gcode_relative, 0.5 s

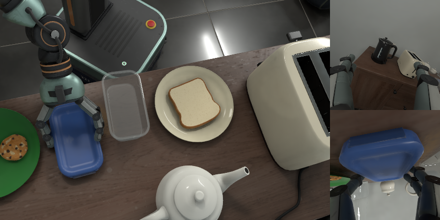R 269 -590 24, 53 -53 -67, 75 65 8, 89, tips 0 -52 147, 12 57 147, -12 51 148. L 630 264 253, 70 -71 -12, -64 -69 34, 126, tips 0 75 145, 12 -74 147, -12 -74 147. Camera 435 -712 777, -2 35 -94, 87 47 16

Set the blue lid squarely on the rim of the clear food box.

T1 G91 G1 X0.2 Y-0.7 Z25.5 A0.0 B0.5 C-0.5 S73.0
T1 M100 (thumb) 0.0 -4.2 -0.2
T1 M100 (index) 0.0 4.3 0.0
T1 M100 (middle) 0.0 2.1 -0.9
